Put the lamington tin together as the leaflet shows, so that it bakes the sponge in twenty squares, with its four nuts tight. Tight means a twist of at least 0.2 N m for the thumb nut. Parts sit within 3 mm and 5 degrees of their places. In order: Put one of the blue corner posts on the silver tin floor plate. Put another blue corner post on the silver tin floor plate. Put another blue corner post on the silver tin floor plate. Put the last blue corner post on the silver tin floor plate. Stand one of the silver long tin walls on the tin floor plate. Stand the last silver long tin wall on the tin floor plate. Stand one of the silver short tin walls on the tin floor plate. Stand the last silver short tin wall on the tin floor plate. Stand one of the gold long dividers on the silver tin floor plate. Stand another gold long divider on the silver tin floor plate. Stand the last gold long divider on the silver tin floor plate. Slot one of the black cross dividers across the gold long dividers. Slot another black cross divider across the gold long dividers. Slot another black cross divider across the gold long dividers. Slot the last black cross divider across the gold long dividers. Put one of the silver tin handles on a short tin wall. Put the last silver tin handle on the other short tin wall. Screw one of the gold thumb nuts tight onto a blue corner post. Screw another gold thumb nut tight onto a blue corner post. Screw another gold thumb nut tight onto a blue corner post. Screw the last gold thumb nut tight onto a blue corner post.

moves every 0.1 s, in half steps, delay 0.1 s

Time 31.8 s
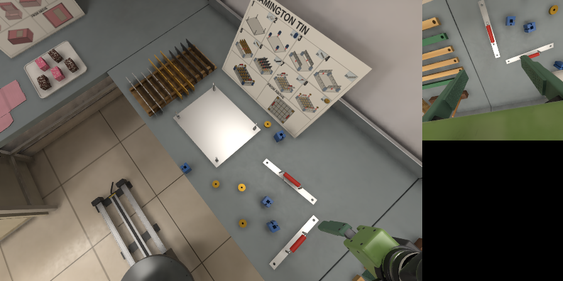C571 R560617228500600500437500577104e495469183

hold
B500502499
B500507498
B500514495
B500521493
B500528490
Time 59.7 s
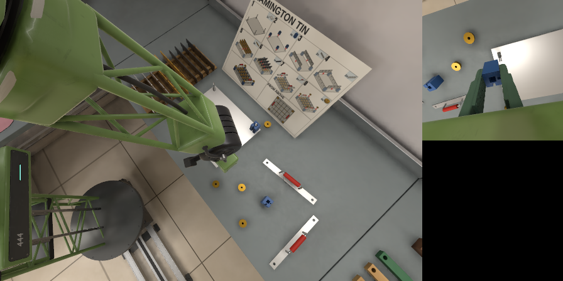C571 R492651285500600500436500577026e438487269

R490500511500498500500
R497500502
R500500500500500500500
hold
R500500500
R500504500
R501510502
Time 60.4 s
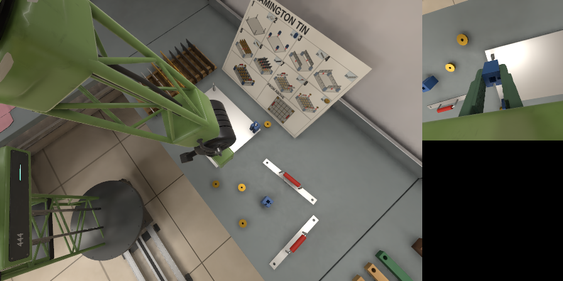C571 R490651287500600500435500576026e437487270

R501518502
R498524501
R500532500
R501538502
R501542502
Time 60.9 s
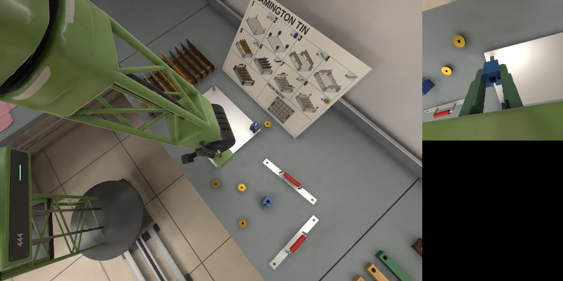C571 R491658287500600500435500576026e442492271

R498540501
R500532500
R500528500
R501522502
R501514502
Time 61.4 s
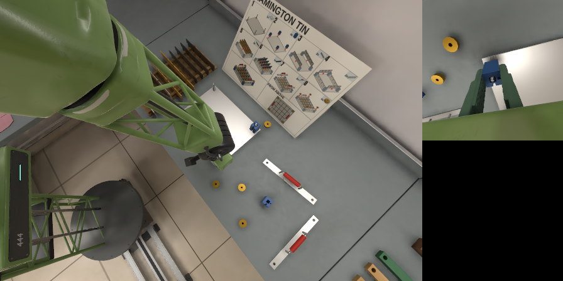C571 R490667287500600500435500576026e446498273

hold
hold
R501502502500500500520
hold
hold
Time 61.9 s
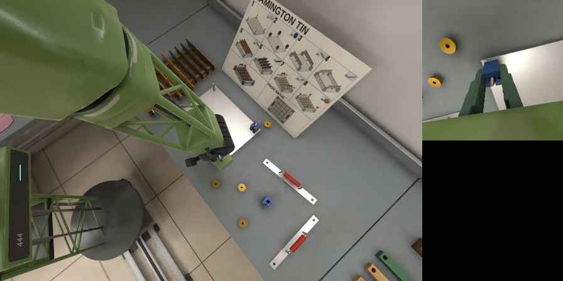C571 R491668287500600500435500576028e447499273

hold
hold
hold
R500490500
R500476500
R500458500
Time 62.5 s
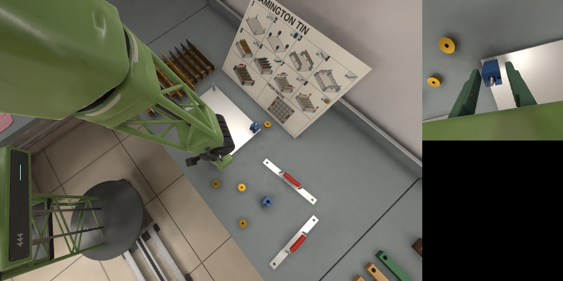C571 R491667287500600500435500576046e446497273

R503446498
R518440484
R538446467500498500500
R556468450500496500500
R567490441500494500500
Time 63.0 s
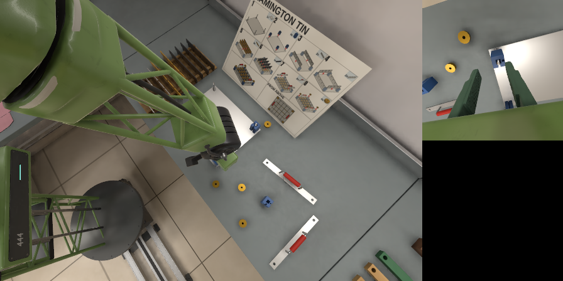C571 R496653283500600500434500576046e442490266

R573502435500492500500
R573504435500492500500
R574502437500492500500
R575502439500492500500
R574504437499492498500
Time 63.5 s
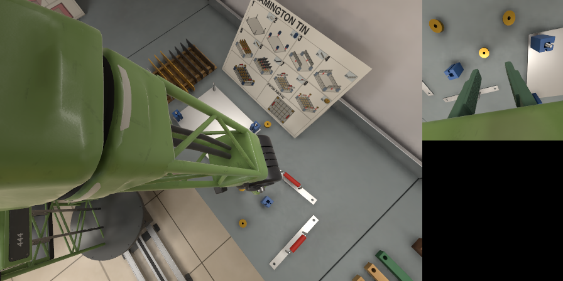C571 R513653268499600500430499571046e448495255

R572508438499492498500
R561528447
R550550459
R528562477
R509560492
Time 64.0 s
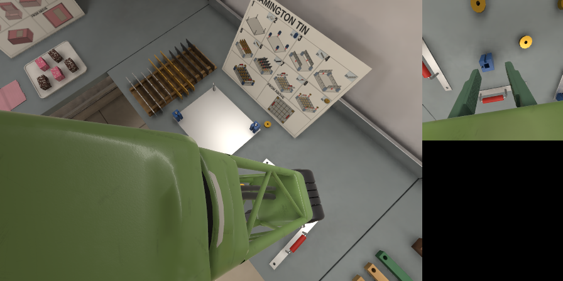C571 R532661252499600500426500568046e460509245

R500546500
R500532500
R498516501
hold
hold
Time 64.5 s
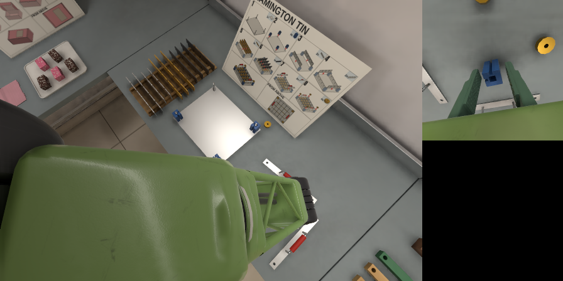C571 R532670252500600500426500568046e463514245

hold
R500500500500500500471
hold
hold
hold
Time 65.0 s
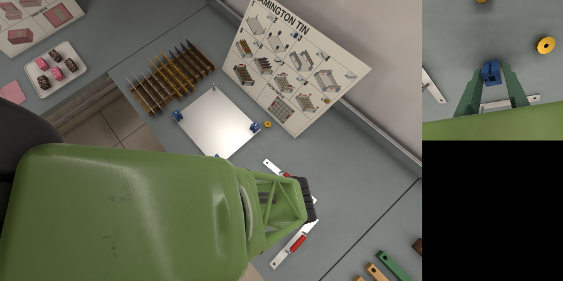C571 R532670252500600500426500568030e463514245

hold
hold
hold
hold
R500488500
R500476500
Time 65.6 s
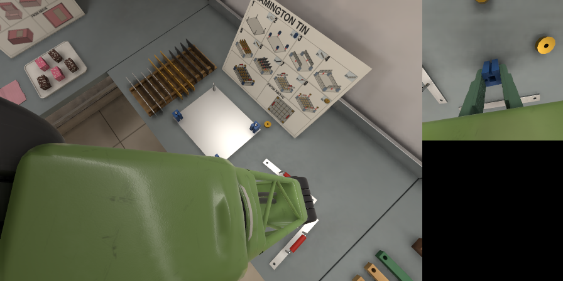C571 R532669252500600500426500568026e463513245

R500458500
R500444500
R498424501
R496414505
R488426526500502500500
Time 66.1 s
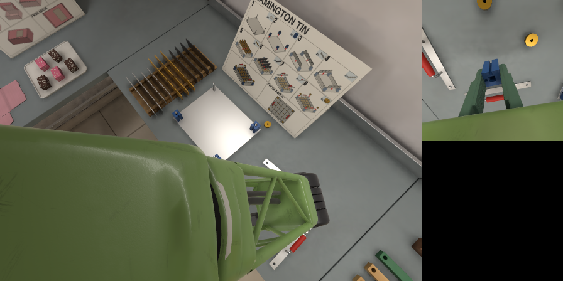C571 R532652252500600500426500568026e455502245

R479448553
R470474576500504500500
R466492585
R466502588501502502500
R466506588501502502500
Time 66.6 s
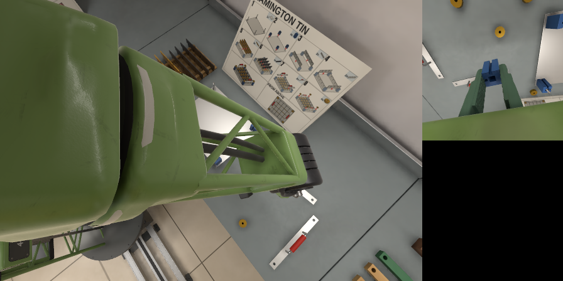C571 R524646271500600500428500569026e449496257

R466506588500504500500
R466506588
R466506588500502500500
R467506587501502502500
R467506590501502502500
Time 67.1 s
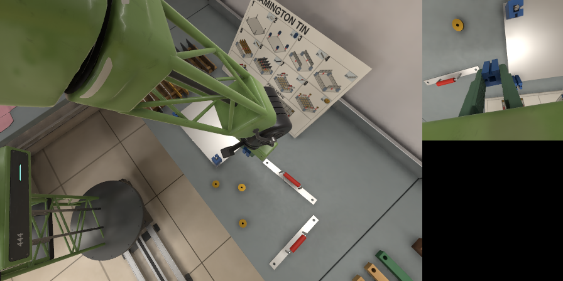C571 R516647293500600500430500571026e445495269

R467506590500504500500
R467504590
R466502588502502499500
R466504588503502501500
R467506590501502502500
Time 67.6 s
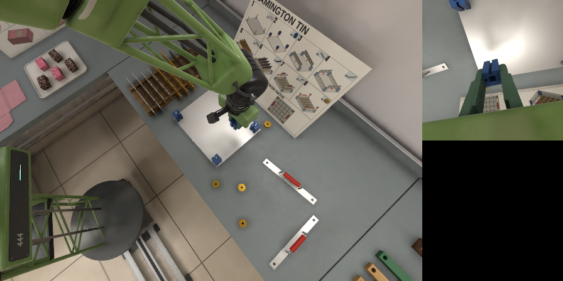C571 R507648316500600500432500573026e440496285

R467504590500504500500
R465502591
R464502589500502500500
R466506588500502500500
R466506588
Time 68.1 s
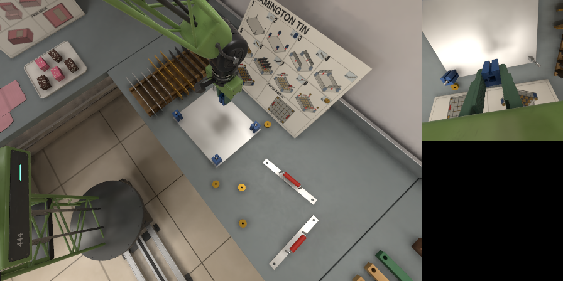C571 R497650340500600500434500575026e434498300

R466504585500504500500
R471504575
R476504560
R483500541503500501500
R489500528
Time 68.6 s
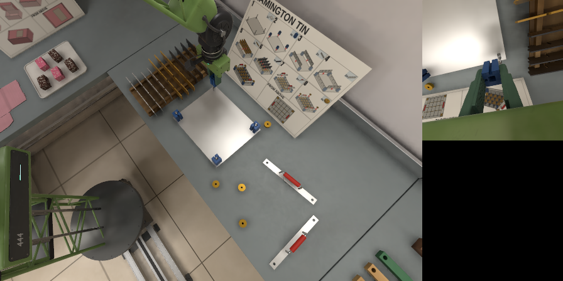C571 R489651361500600500435500576026e428502314

R495500515
hold
hold
hold
hold
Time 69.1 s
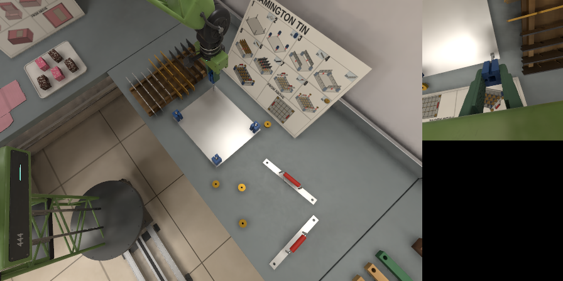C571 R489651363500600501435499576026e427502315

R499504498
R499510498
R499520498500502500500
R498526501
R498534501
R500540500
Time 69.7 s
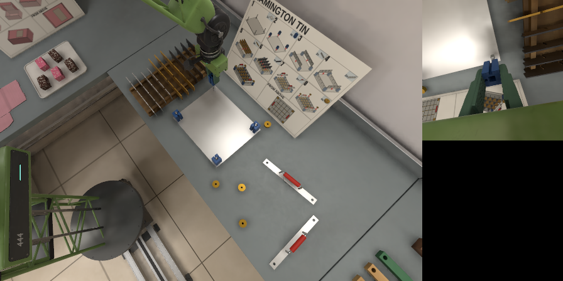C571 R488655362500600501436499577026e429505317

R502542499
R500540500
R500536500
R500530500
R500520500
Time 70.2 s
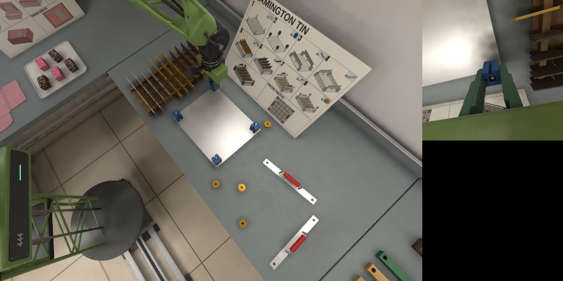C571 R488665363500600500436499577026e432511319

R499512498
hold
R500504500
hold
hold
R500502500
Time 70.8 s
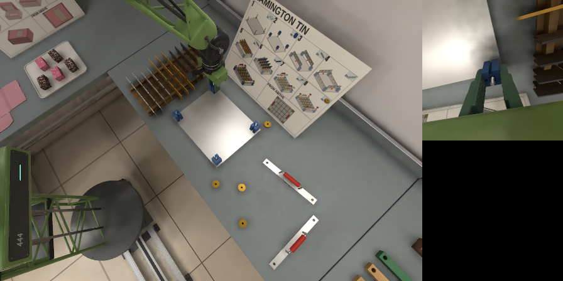C571 R488668362500600500436500577026e433513320

R498502501
hold
hold
R498500501
hold
hold
R500500500500500500516
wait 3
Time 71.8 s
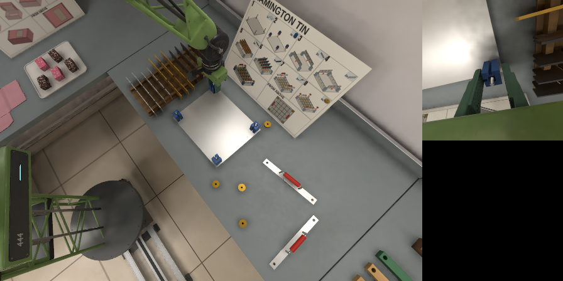C571 R488668363500600500436500576040e433513320

hold
hold
R500492500
R498484501
R500474500
R500466500
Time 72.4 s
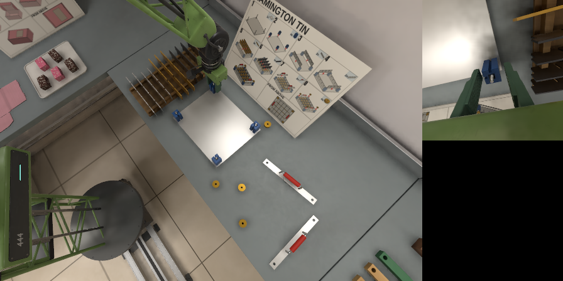C571 R488665363500600500436500577042e432511319

R501452497500498500500
R497446495500494500500
R486454485500482500500
R472466475500472500476
R462480465500468500500
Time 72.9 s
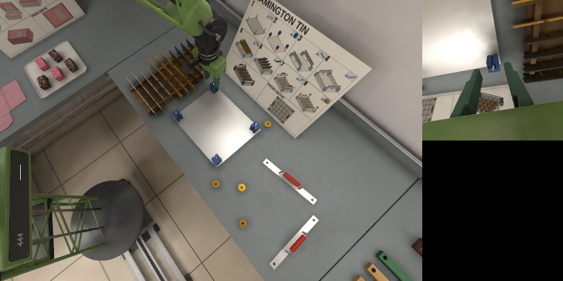C571 R485653360500600501427500568039e427501315

R458490460498466501500
R457498458498466501500
R458498460500466500500
R458498460500466500500
R458500460498466501500
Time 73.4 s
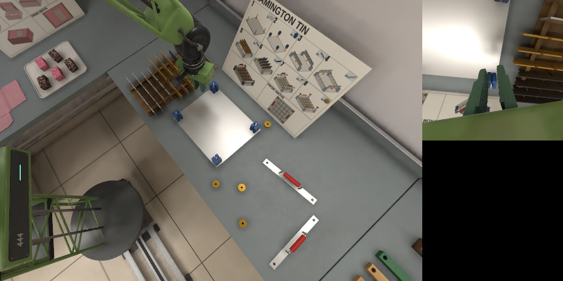C571 R474652349500600501409500542018e422493310

R458500460498466501500
R457500458500466500500
R457500458500466500500
R456500459500466500500
R456500459498466501500
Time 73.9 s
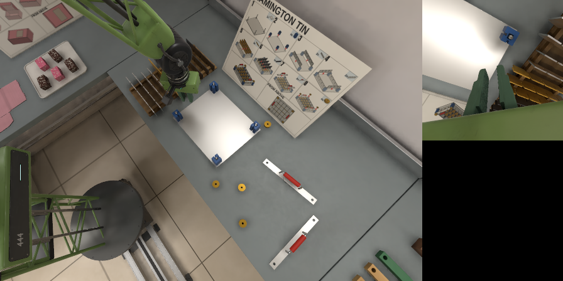C571 R463652338501600501401500511018e419486306

R456500459498466501500
R458500460500466500500
R457498458500466500500
R457500458498468501500
R458500460498468501500
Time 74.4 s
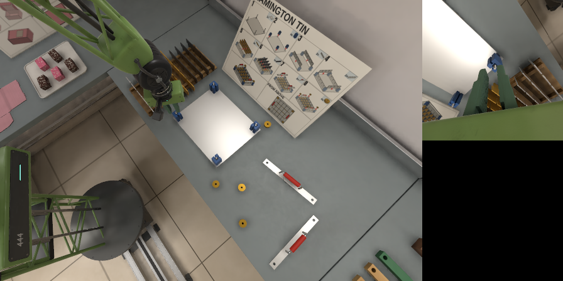C571 R451652327500600500402500480018e416481302

R464498466501472502500
R473498472501476502500
R480500479498482501500
R485502488500488500500
R491500494
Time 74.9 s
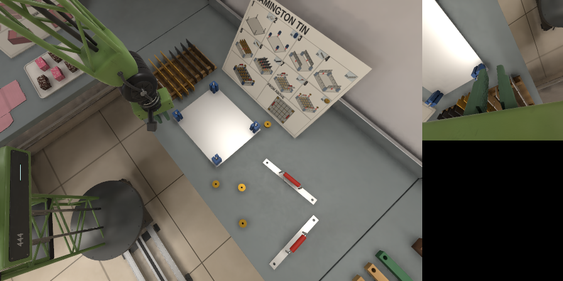C571 R444652320500600500408500461018e414479299

hold
hold
hold
B500500505
B500500518
B500500536
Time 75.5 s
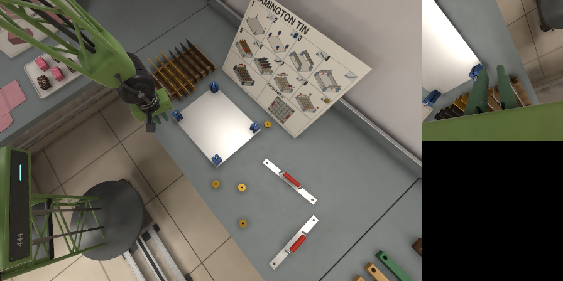C571 R443652320500600501408500460018e414479300

B500500551
B500500560
B500500562
B500500556
B500500543
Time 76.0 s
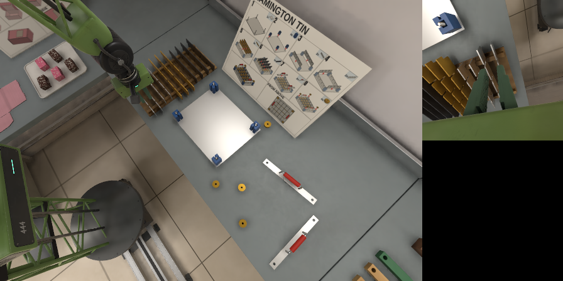C571 R424652345500600500417500444018e399479319

R502500499500500500500 B500500525
hold
hold
hold
hold
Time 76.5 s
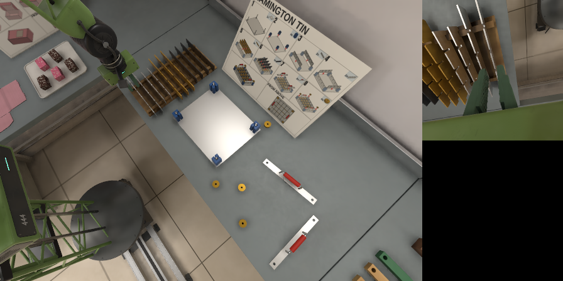C571 R413652355500600500422500437018e390479327

hold
R498510501
R498522501
R498540501
R498552501
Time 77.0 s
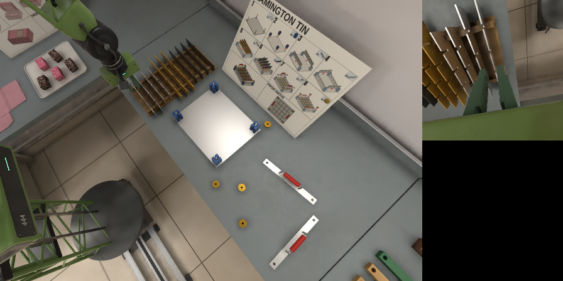C571 R413655355500600500422500437018e392482330

R498558501
R498556501
R499544498
R500528500
R502514499
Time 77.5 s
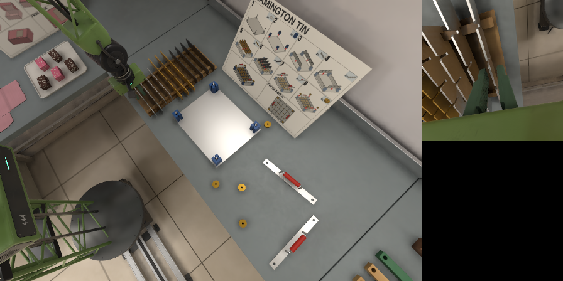C571 R412669355500600500422500437018e398492337

hold
hold
hold
R500500500500500500482
hold
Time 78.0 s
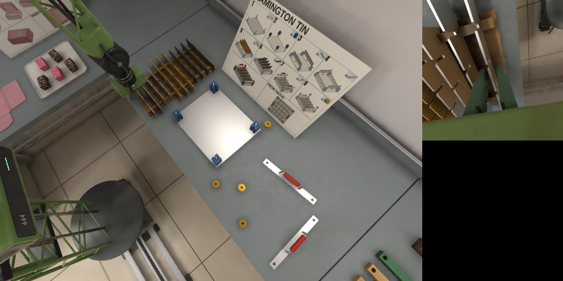C571 R413670355500600500422500437016e398493337

hold
hold
hold
hold
hold
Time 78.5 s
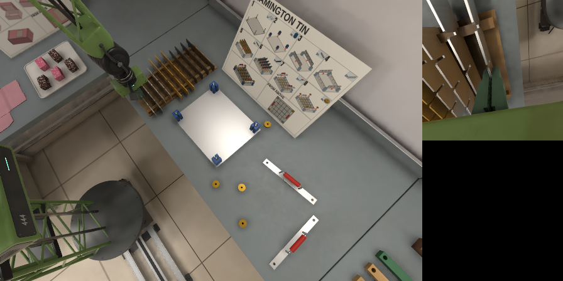C571 R413670355500600500422500437002e399493337

hold
R498488501
R498474501
R500456500
R500442500
R502424499
R507414496
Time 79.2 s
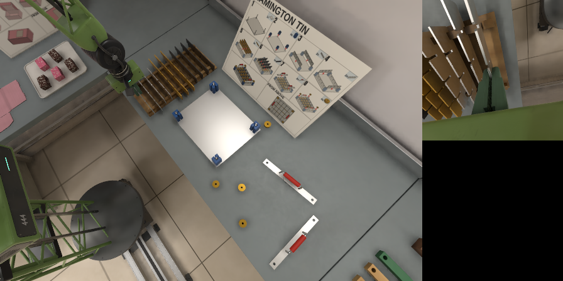C571 R413661355500600500422500437002e394486332

R531434478
R557462459500498500500
R575486446
R578494439
R577500438
